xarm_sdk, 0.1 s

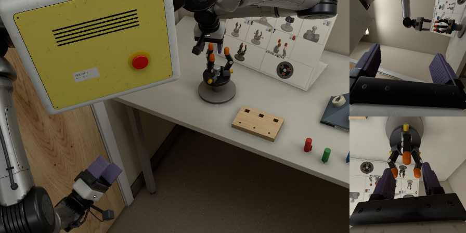R 309 -371 251, 18 -13 -98, 57 82 0, 52. L -28 69 208, 38 -85 37, 37 -23 -90, 94. Base. Camera -722 17 1100, 66 -15 -73, -31 -95 -9
right.set_servo_cartesian([308.5, -371.1, 251.0, -180.0, 12.7, 145.5])
right.set_gripper_position(472)
left.set_servo_cartesian([-28.2, 69.1, 208.2, -67.5, 13.0, -150.3])
left.set_gripper_position(850)
base.move(0.0, 0.0, 0.0)

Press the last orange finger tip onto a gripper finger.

right.set_servo_cartesian([304.8, -369.1, 289.0, -179.9, 12.6, 145.5])
right.set_gripper_position(725)
left.set_servo_cartesian([-28.2, 69.0, 208.3, -67.5, 13.0, -150.3])
base.move(-0.1, 0.1, 0.0)
